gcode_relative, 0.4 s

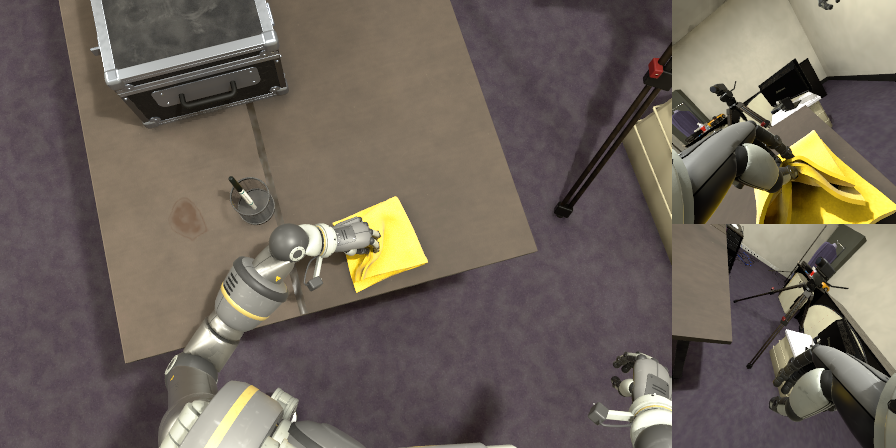R 630 -306 254, 0 0 -100, 100 0 0, 11, tips 12 28 105, 20 51 105, 5 51 105, -8 34 55, -18 33 50. L 639 157 66, 14 -34 -93, -73 60 -33, 0, tips 16 -34 104, 21 -49 106, 3 -43 103, -8 -36 47, -18 -35 43. Camera 451 115 1181, 17 11 -98, 50 -87 -1

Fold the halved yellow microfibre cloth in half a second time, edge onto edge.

T1 G91 G1 X0.0 Y0.0 Z0.0 A0.0 B0.0 C0.0 S11.0
T2 G91 G1 X-2.3 Y-0.3 Z-4.2 A-0.8 B0.7 C-0.3 S0.0
